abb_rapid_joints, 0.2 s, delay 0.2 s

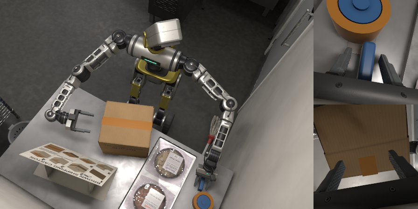R joints 72 28 -61 29 -36 106 81, 539 -175 138, -27 95 -16, -96 -28 -2, 88. L joints 73 69 -86 69 -95 36 7, 587 523 23, 65 4 -76, 8 -100 1, 55. Torso joints 409. Base. Camera 957 289 1562, -43 -11 -90, -38 92 7
T_ROB_R: MoveAbsJ [71.5,27.9,-61.2,29.4,-36.4,106.5,81.0], vmax, fine, tool0;
T_ROB_R: g_MoveTo 88.4;
T_ROB_L: MoveAbsJ [73.1,68.8,-86.0,68.5,-95.4,36.0,7.1], vmax, fine, tool0;
T_ROB_L: g_MoveTo 55.1;
Set_torso [408.5];
Set_base [0.0,0.0,0.0];

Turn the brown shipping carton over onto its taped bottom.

T_ROB_R: MoveAbsJ [71.8,27.5,-61.3,28.4,-36.5,106.9,80.7], vmax, fine, tool0;
T_ROB_L: MoveAbsJ [73.0,69.1,-86.0,68.9,-95.5,36.0,7.3], vmax, fine, tool0;
T_ROB_L: g_MoveTo 54.9;
Set_base [0.0,-0.1,0.0];
